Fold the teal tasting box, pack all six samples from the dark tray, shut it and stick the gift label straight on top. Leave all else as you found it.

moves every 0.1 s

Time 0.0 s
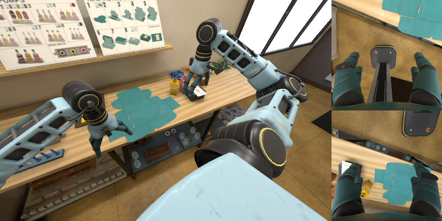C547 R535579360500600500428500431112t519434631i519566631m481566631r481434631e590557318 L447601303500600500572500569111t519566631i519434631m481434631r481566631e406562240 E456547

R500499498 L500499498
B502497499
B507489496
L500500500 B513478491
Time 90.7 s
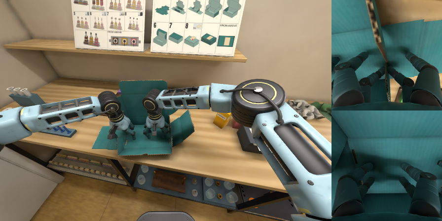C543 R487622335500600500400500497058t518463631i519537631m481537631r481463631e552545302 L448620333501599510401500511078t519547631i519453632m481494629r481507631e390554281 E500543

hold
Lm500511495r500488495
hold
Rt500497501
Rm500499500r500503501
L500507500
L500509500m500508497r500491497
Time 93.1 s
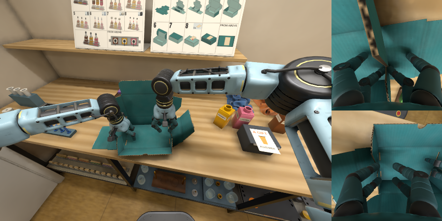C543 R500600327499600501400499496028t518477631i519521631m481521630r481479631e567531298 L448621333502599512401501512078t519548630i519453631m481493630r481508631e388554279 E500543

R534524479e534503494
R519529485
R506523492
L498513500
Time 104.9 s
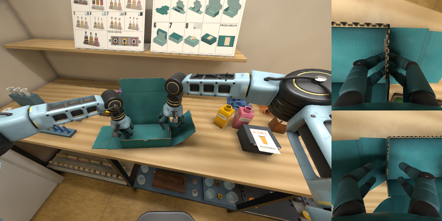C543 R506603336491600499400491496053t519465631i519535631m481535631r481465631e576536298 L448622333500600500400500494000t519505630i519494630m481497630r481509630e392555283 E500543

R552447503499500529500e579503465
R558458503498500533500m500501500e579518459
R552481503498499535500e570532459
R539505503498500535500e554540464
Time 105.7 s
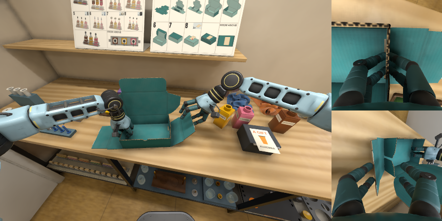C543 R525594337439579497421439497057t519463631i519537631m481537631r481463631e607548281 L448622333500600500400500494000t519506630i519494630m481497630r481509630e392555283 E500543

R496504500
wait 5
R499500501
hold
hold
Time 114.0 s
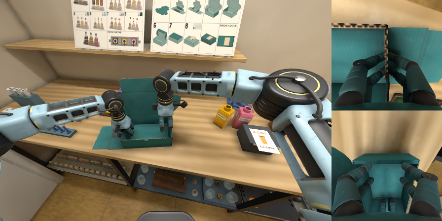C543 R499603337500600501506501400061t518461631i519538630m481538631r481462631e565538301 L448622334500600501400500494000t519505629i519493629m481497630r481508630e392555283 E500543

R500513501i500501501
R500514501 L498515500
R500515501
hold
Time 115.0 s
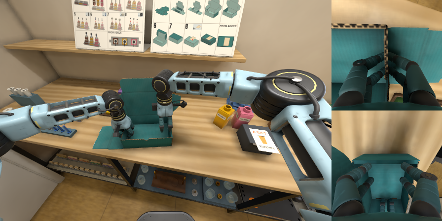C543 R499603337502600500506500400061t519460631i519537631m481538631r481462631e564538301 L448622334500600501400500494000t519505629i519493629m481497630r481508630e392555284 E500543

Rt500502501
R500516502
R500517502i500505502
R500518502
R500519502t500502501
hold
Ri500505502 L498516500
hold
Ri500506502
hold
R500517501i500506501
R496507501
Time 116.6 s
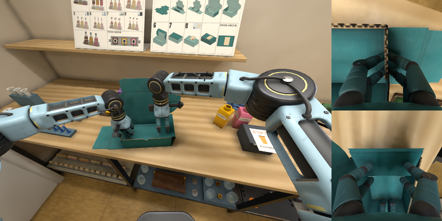C543 R495605337505600500506500400065t519463631i519544632m481538631r481462631e559538301 L448622334500600501400500494000t519505629i519493629m481497630r481508630e392555284 E500543

R495547501501500492500i500496499 L498515500
R499553501i500494500
R500502505500500501500t499500501i500494500 L500502503499500500500
Rt499499501i500493501
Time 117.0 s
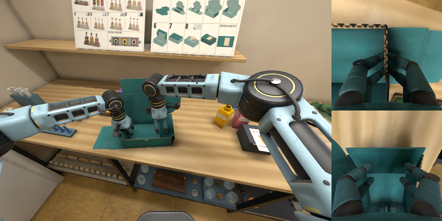C543 R495606337510600501506501400064t519462631i519543630m481538631r481462631e555539301 L449622334500600500400500494000t519505629i519493629m481497630r481508630e392555284 E500543

Ri500492501 L499502503500500500500
Ri500492501
Rt500497500
Ri500493500
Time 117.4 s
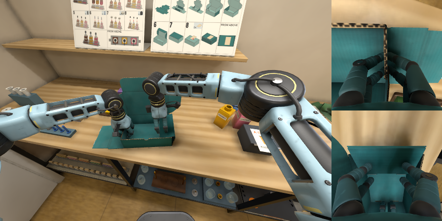C543 R495606337509600500506500400062t518462631i519540631m481538631r481462631e556539300 L449621333501600501400501494000t519505629i519493630m481496630r481508630e392555282 E500543

hold
Ri500493500
L500503499
L500505499
L500508500
Rt501499500 L500511500
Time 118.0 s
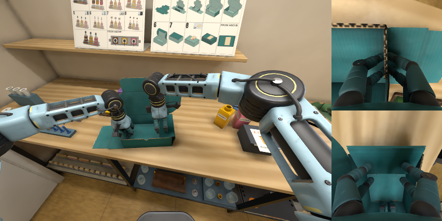C543 R494606337509600500506500400062t518461631i519539631m481538631r481462631e556539300 L448622334501600501400501494000t519505629i519493629m481496630r481508630e392555283 E500543

L500513500
hold
hold
hold
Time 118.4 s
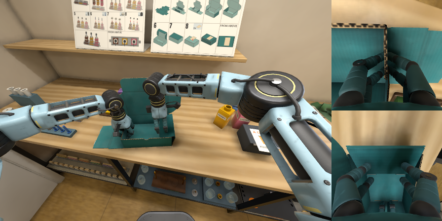C543 R494606337508600500506500400062t519460631i519538631m481538631r481462631e556539301 L448622334500600501400501494000t519505629i519493629m481497630r481508630e392555284 E500543

R499504501500500502500 L500514500
R497504500500501504500t500501500 L500515500
R495505499
R493507500500500503500i500497500
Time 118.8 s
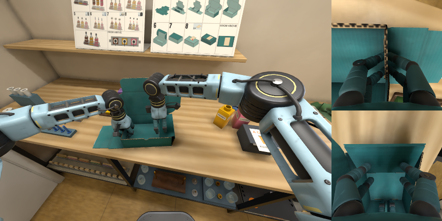C543 R493606337506600500505500400058t519460631i519535631m481538631r481462631e556540301 L448622334500600501400500494000t519505629i519493629m481497630r481508630e392555284 E500543

R492508501t500502501i500499501
R493509501i500501501
R495508501i500502501
Ri500503501
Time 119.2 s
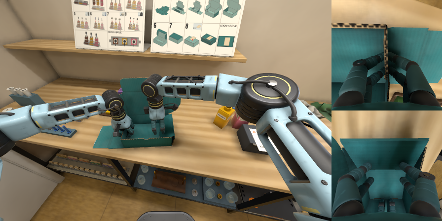C543 R491607337505600500506500400057t519461632i519534631m481538631r481462631e555541302 L448622334500600501400500494000t519505629i519493629m481497630r481508630e392555284 E500543

Rt499501500i500504501
hold
Ri500505500
Ri500506500
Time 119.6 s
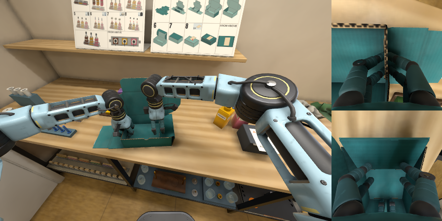C543 R491607337505600500506500400057t518462632i519535631m481538631r481462631e554541302 L448622334500600501400500494000t519505629i519493629m481497630r481508630e392555284 E500543

R502502501504505502500t500503499i500498500m500495500r500504500
R506497502511513503500t500507499i500491499m500489499r500511499
R509494502517522504500t500511499i500485498m500483498r500517498e520478495
R511493502519528502500t500499500i500503500m500502500r500498500e514475493
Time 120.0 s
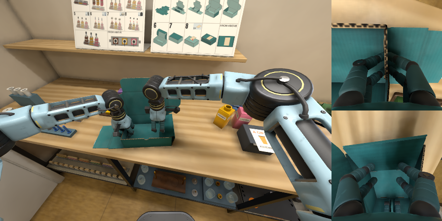C543 R492606337503599512490512401043t518469631i519529630m481528630r481472630e558538301 L448622334500600501400500494000t519505629i519493629m481497630r481508630e392555284 E500543

R511495502516530500500i500507501e505478493
R508498502510523499500i500512501r500490501
Ri500511501
Ri500510500
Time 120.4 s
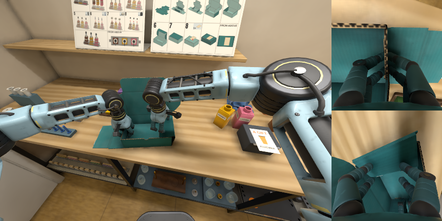C543 R495604337508597522466524409055t518464631i519535631m481536631r481463631e559532299 L448622334500600501400500494000t519505629i519493629m481497630r481508630e392555284 E500543

Ri500509500
R500502501i500509500
R500501501i500507501
hold
R500501501500500500500
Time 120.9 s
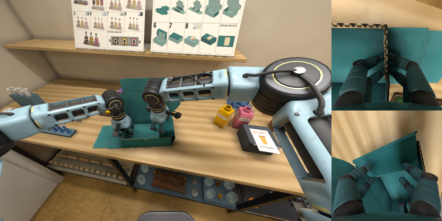C543 R495604337508597522466524409061t518463631i519541631m481537631r481463631e559532299 L448622334500600501400500494000t519505629i519493629m481497630r481508630e392555284 E500543

Ri500503500
Ri500502500
R500502502500501500500i500501500
R501502502501504499500i500500501
R502502503502508498500i500499500
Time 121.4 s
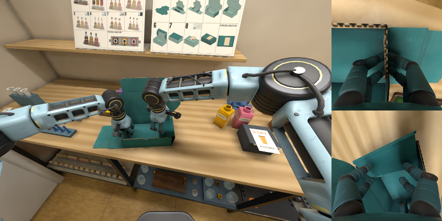C543 R495604337509597522465524409061t518463631i519541631m481537631r481463631e559532299 L448622334500600501400500494000t519505629i519493629m481497630r481508630e392555284 E500543

R503502503503511498500
R503502504504514498500i500498500
R506502504504521498500i500497500
R508502504504529498500i500496500
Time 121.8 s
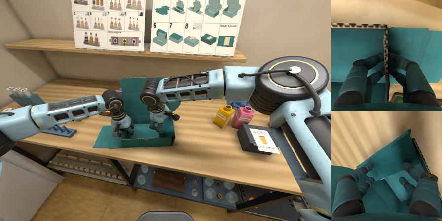C543 R497604338516596523448528419061t518463631i519541631m481537631r481463631e557531299 L448622334500600501400500494000t519505629i519493629m481497630r481508630e392555284 E500543

R510502504502534499500e490499499
R511502504501536500500i500495500e491499499
R511502504499536502500e494501500
R511502503499536503500e498503501
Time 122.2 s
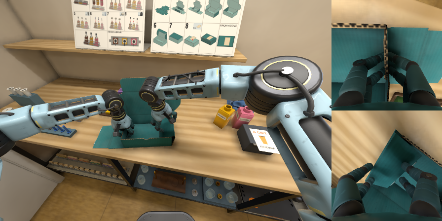C543 R500604338523596516420528447058t518463631i519538631m481537631r481463631e554531299 L448622334500600501400500494000t519505629i519493629m481497630r481508630e392555284 E500543

R510503503498536505500i500496500e503505502
R510504502497535508500e510504502
R509506501496533512500
R506507500496528517500
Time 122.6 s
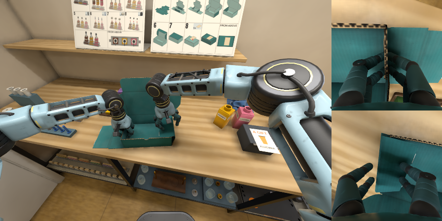C543 R503605338517598504403517481055t518463631i519535631m481537631r481463631e557533299 L448622334500600501400500494000t519505629i519493629m481497630r481508630e392555284 E500543

R500510500496520521500i500500501
R495511500497511522500
R491509500498505516500
R489507500i500501500
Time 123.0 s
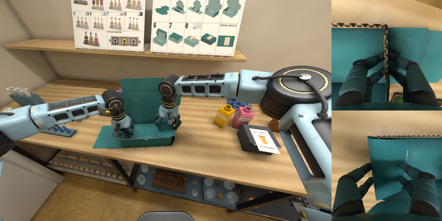C543 R501608338496600500400496495056t518463631i519535632m481537631r481463631e567536300 L448622334500600501400500494000t519505629i519494629m481497630r481508630e392555284 E500543

Ri500502500
hold
hold
Rt501500500
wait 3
Rr500501499
hold
R500502502t500501500
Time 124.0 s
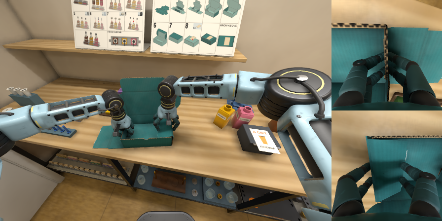C543 R499609337495600500400495495058t519462631i519537632m481537631r481462631e566537300 L448622334500600501400500494000t519505629i519493629m481497630r481508630e392555284 E500543

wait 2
Rr500501500
Rt499501501r500501501
Ri500498500m500498501
R499502501502500498500i500495499m500495500
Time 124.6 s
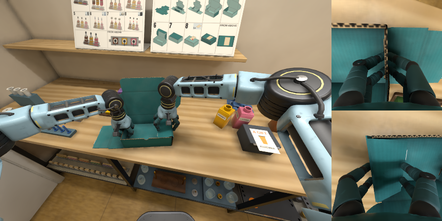C543 R500609338495600500400495495058t519463631i519537632m481537631r481463631e566537300 L448622334500600501400500494000t519505629i519493629m481497630r481508630e392555284 E500543

R499505501506500495500t500500499
R500507502512500495500i500495500m500495500
R501508503517500497500i500495500m500495500e500484495
R503507503520500499500i500495500m500495500
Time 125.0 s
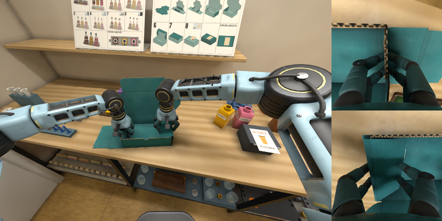C543 R500611338499599511400500495053t518463631i519532631m481531631r481463631e565535299 L448622334500600501400500494000t519505629i519493629m481497630r481508630e392555284 E500543

R504507503521500500500i500501500m500495500
R505508503521500501500m500495500r500500499
R505509504520500501500m500495500
R504509505520500501500m500495500r500499500
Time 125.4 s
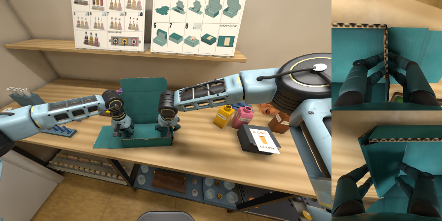C543 R501613340499594535400500495054t518463631i519533631m481526631r481463631e567529297 L448622334500600501400500494000t519505629i519493629m481497630r481508630e392555284 E500543

R504510505520499501500m500495500
R503509504520499501500m500495500e493492497
R503509504518500501500m500495500e492495499
R504508504513500501500m500495500e493498500
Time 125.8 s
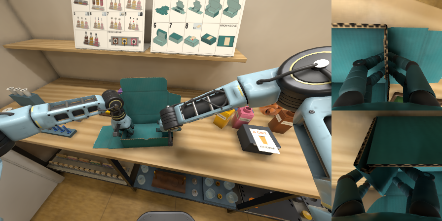C543 R502615341497583555400500494054t518463631i519533631m481520631r481462631e565527296 L448622334500600501400500494000t519505629i519493629m481497630r481508630e392555284 E500543

R504508503508500501500m500495500
R505507502504500500500t500507500i500490499m500491497r500510499
R504506502502500500500t500515498i500478495m500480492r500523496
R504504502t500523495i500467489m500471484r500534490
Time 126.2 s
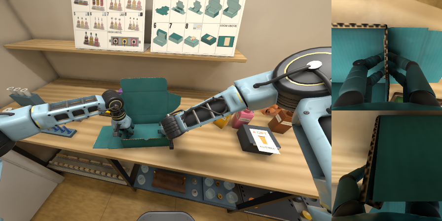C543 R504617342497579561400500494041t518469630i519526630m481515630r481470631e564527297 L448622334500600501400500494000t519505629i519493629m481497630r481508630e392555284 E500543

Rm500473485
Rt500518495i500477490m500471485r500524491
Rt500513496i500484493m500474487r500520492
Rt500510498i500486494
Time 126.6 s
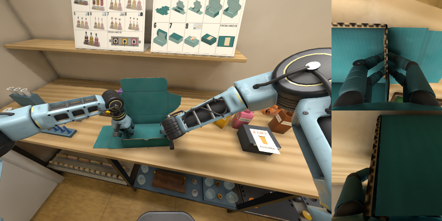C543 R504618342496579561400500494004t518486627i519506625m481505628r481486627e565528297 L449622334500600501400500494000t519505629i519493629m481497630r481508630e392555284 E500543

Ri500485493m500473485r500521491
Rt500510496i500485492m500473483r500521490
hold
R503502502500501500500t500508497i500489494m500476485r500517492
R502503501502501500500t500504499i500493497m500480489r500513495
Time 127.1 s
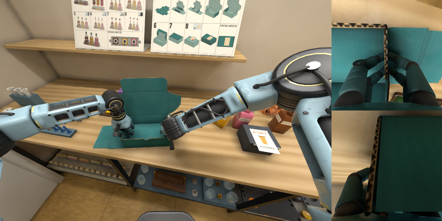C543 R504618342496578562400500494004t518486628i519506626m481505629r481485628e565528297 L449622334500600501400500494000t519505629i519493629m481497630r481508630e393555284 E500543

R502506500505501500500t500502499i500496498m500483491r500509496
R502508499506501500500t500501500i500498499m500485492r500507497
R502511499506501501500t500499500i500499500m500487493r500506498
R502512499506501501500i500501500m500487494r500505498
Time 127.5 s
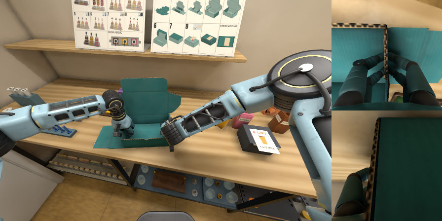C543 R504618342497574567400500495006t518484628i519507626m481505629r481484629e564529297 L449622335500600501400501494000t519505629i519493629m481497630r481508630e393555284 E500543

R502512499505501501500i500501501m500490496r500504499
R502512499505500500500i500502501r500503499
Rm500490496
Rt500500501r500503499
